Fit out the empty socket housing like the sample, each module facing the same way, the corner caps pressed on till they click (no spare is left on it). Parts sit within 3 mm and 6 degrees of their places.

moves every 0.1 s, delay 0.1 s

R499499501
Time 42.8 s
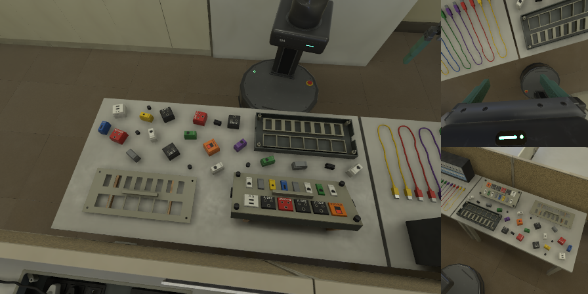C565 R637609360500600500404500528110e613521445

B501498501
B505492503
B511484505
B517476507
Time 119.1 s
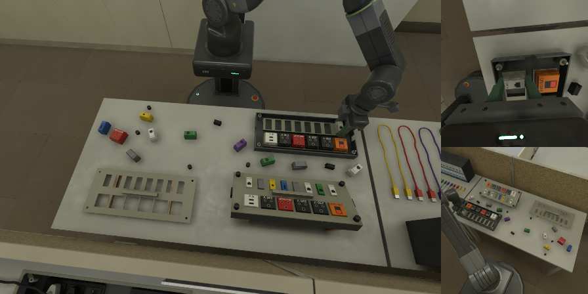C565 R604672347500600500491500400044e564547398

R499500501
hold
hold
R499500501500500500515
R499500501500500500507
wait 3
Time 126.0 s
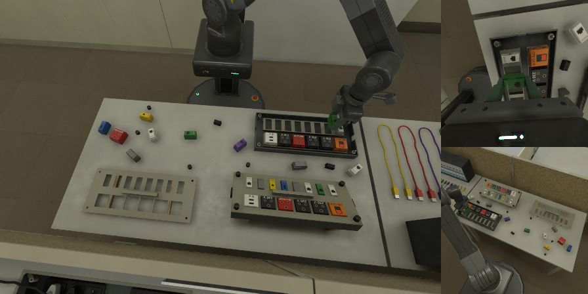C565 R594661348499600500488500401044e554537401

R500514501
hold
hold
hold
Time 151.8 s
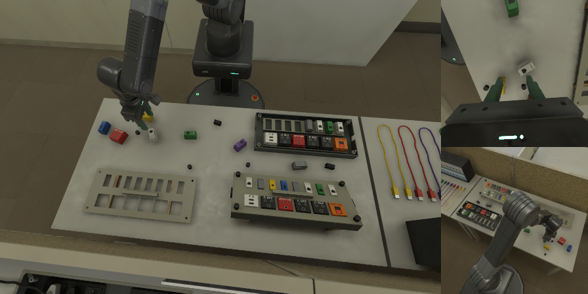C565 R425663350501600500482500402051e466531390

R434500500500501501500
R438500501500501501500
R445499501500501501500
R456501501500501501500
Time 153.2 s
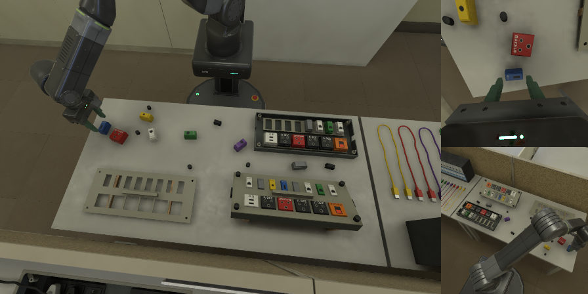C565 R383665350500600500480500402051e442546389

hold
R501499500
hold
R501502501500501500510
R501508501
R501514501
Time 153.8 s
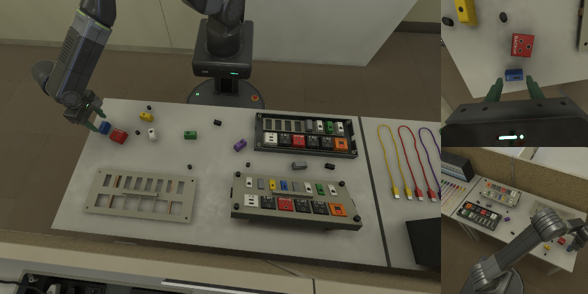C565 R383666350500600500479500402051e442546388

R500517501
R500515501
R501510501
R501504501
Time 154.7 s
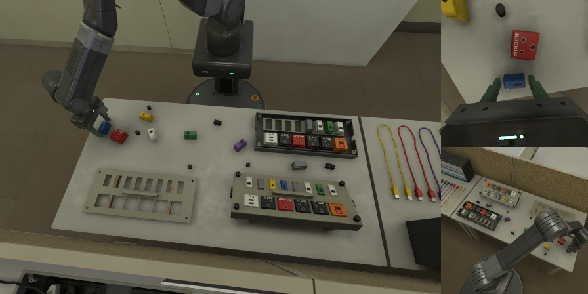C565 R383674351500600500479500402061e439550386

R501499501500500500500
hold
hold
hold
R501496500
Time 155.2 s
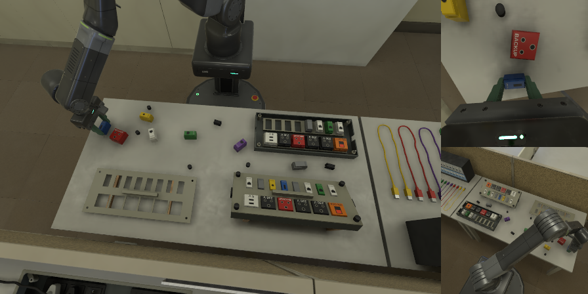C565 R383674351500600500478500402044e439550386

R501489500
R502478501
R503467501
R510466501
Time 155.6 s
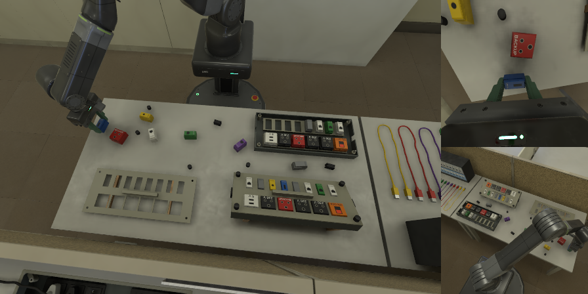C565 R384667351500600500478500402044e441547387

R521476500
R536488500500499500500
R551495500
R562498500500499500500
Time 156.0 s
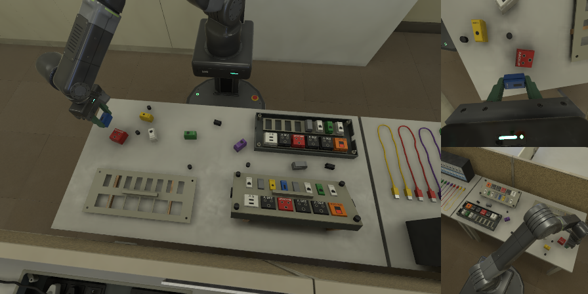C565 R395659350500600500479500402044e449539391

R566499500500499500500
R568500501500498499500
R568500501
R568500500500499500500
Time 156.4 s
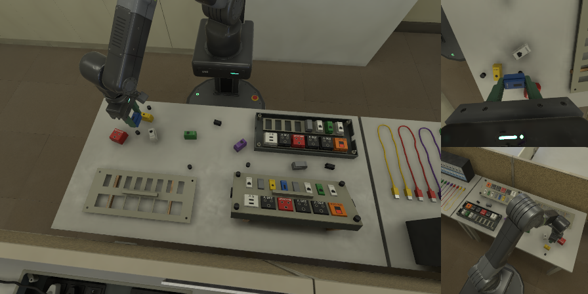C565 R419659350499600500481500402044e464530392

R569500500500499500500
R569499500
R568499500500499499500
R568500500500498499500
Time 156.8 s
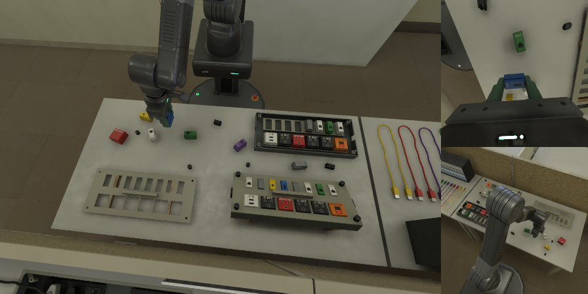C565 R452659350499600500482500402044e481525394

R568500500
R568500500500499499500
R568500499500499499500
R568500499500498499500
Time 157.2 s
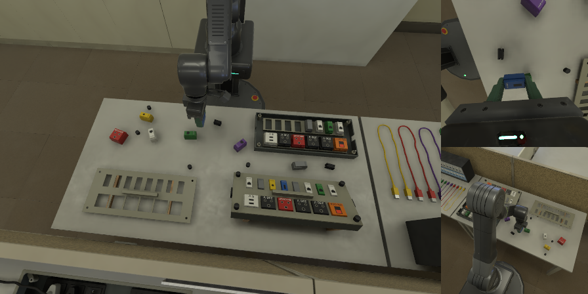C565 R482659350499600500484500401044e496522396

R568500499
R568500500500499499500
R568500500500499499500
R568500499
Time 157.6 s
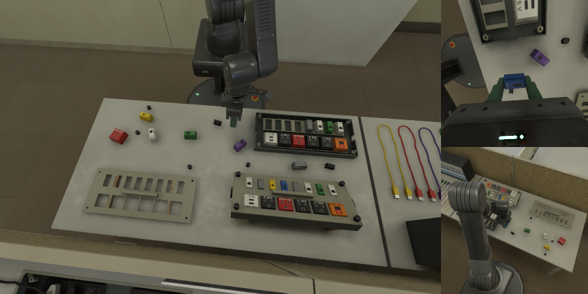C565 R511660350499600500486500401044e511522398

R568500499500498499500
R568500499
R569499499
R567500499500499499500
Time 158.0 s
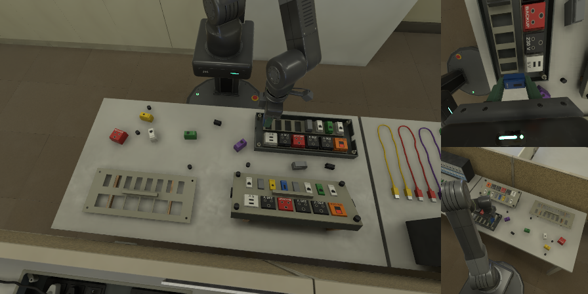C565 R540660350499600500488500401044e526524400

R562500499
R551502499500499499500
R537506499
R522511499
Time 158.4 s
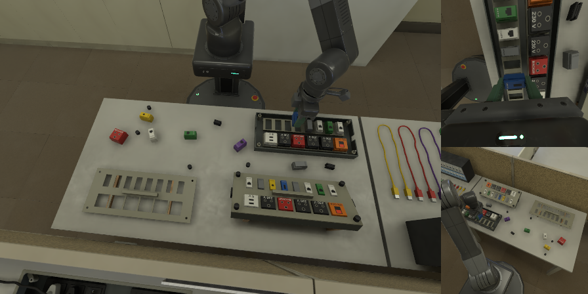C565 R564661350499600500490500401044e539528402

R509516499
R502515499500500500500
R499508500
hold
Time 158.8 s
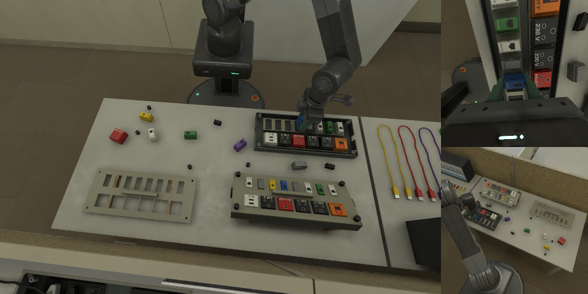C565 R568667350499600500490500401044e545533399

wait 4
R498500500
hold
hold
R499499501
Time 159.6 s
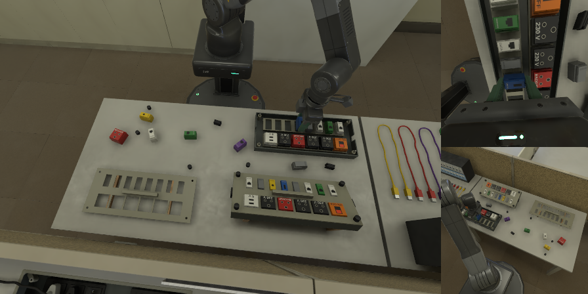C565 R568667350499600500490500401044e545533398

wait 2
R500501502500499499500
R500502504
R499503504499499499500
R499504502
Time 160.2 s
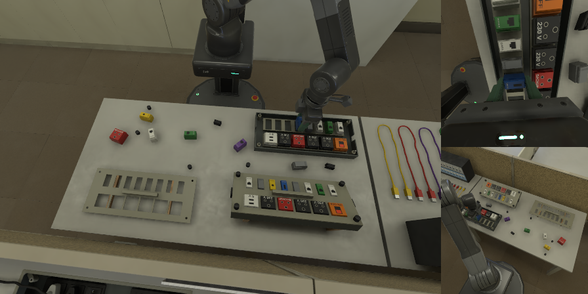C565 R568668351500600500490500400044e545533398

R499505501
R499506501
R499506501
R499505501
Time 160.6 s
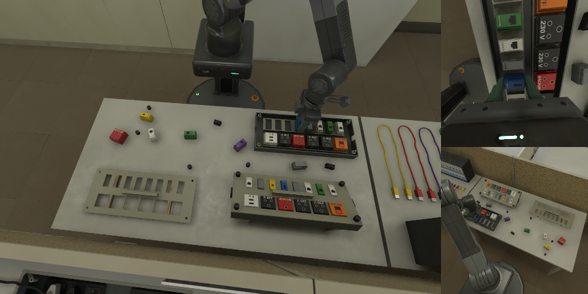C565 R568670351500600499491499400044e546534397

R500504501
R499504501
R499503500
hold
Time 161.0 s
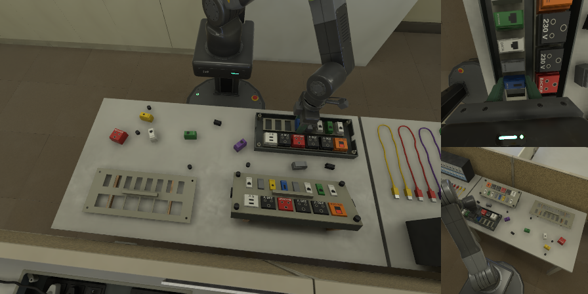C565 R568672351500600499491499400044e547535396

hold
R499500501500500500514
R499500501500500500507
hold
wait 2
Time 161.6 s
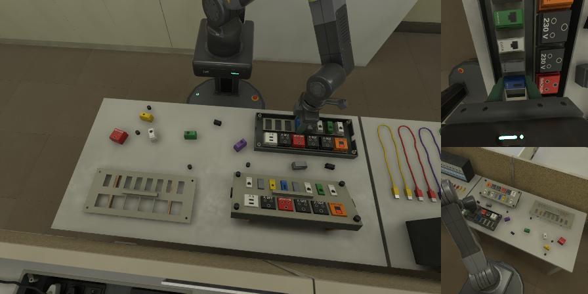C565 R568673351500600500491500400050e547535396

hold
R500497500
R500489501
R498482501
R495476501
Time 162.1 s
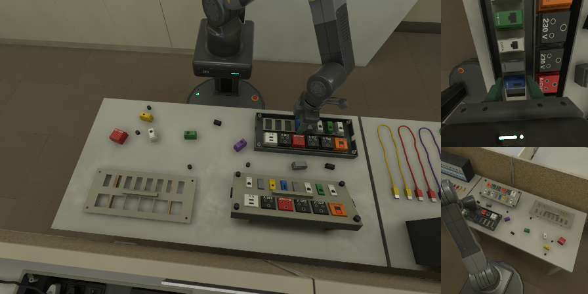C565 R568671351500600500491500400051e546535397

R489478501500503500500
R478486503500508500500
R465495504500512500500
R451499504500517500500
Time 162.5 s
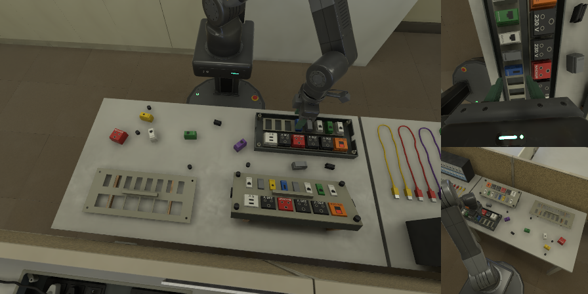C565 R563663352500600500486500401051e540529401

R442499505500520500500
R437499506500522500500
R436499506500522500500
R435500506500522500500
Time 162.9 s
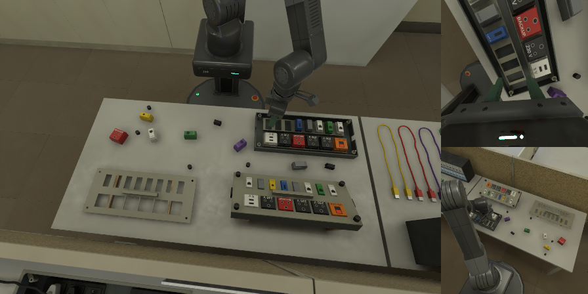C565 R540663353501600500458500409051e528525400

R435500506500522501500
R435500506500523501500
R436499506500523501500
R436499505500522501500
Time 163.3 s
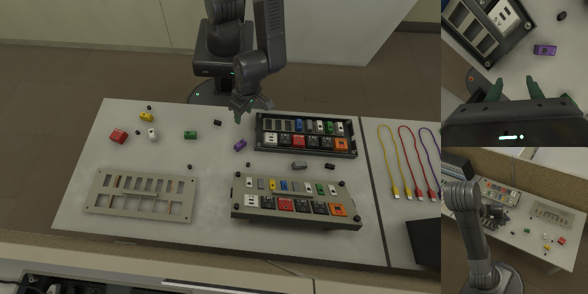C565 R512663356501600500431500428051e514522398

R435500505500522501500
R435500505500522501500
R435500505500522501500
R436499505500522501500
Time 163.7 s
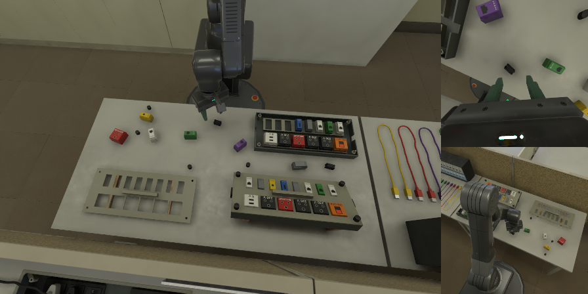C565 R484663358501600500411501455051e499522397

R436500505500522501500
R435500505500522501500
R435500505500523501500
R435499505500523501500
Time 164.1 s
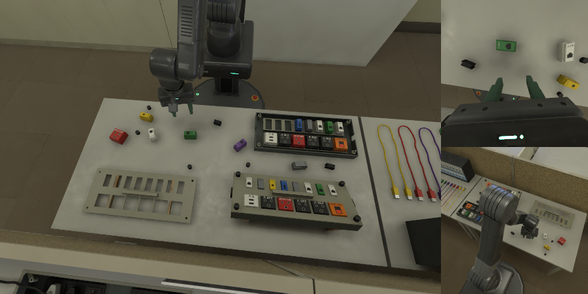C565 R457663360501600500401501486051e483523396

R438500505501521501500
R445500504500518501500
R456501503500515501500
R471504503500510501500
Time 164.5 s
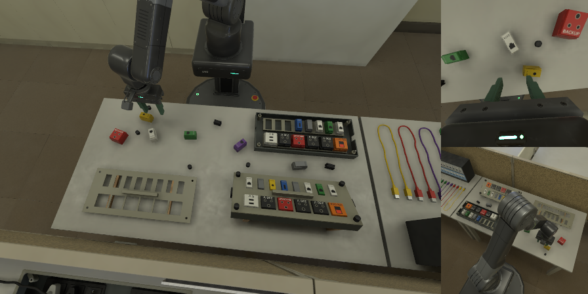C565 R431663362501600499402501517051e468527396

R484507502500506501500
R493504500
hold
hold
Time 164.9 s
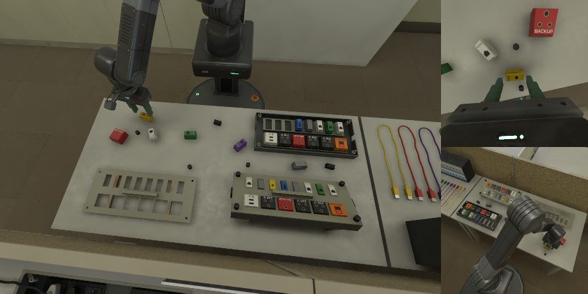C565 R422665362500600499404500528051e463530394

hold
R501499501500500500500
R501500501500500500510
R502501502
R502505502501500500500
R502513502
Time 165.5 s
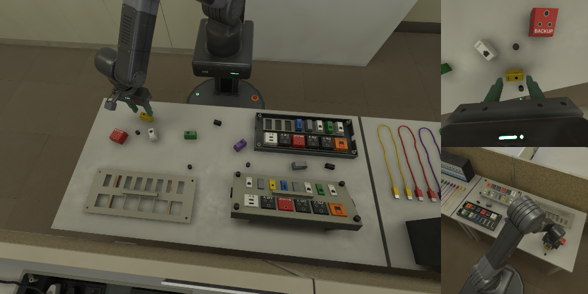C565 R422666362500600500404500528054e463530394

R501518501
R501517501
R501512501
R501506501
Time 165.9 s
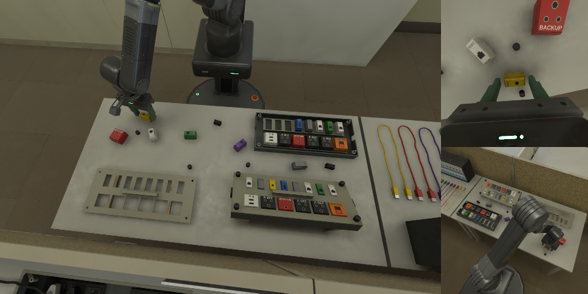C565 R422673363500600501404500528061e460534390

hold
hold
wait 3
R502499501
hold
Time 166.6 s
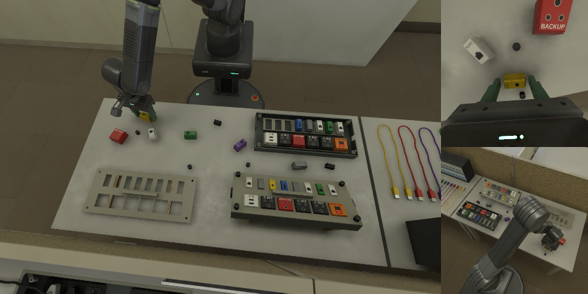C565 R422674363500600501404500528061e459535389

hold
hold
R501499500500500500471
hold
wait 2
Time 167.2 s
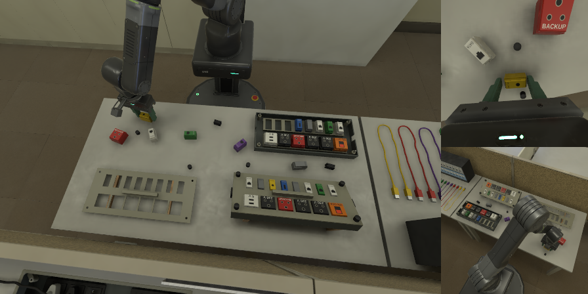C565 R423674363500600501404500528045e460534389

hold
hold
R500496501
R500490501
R501481501
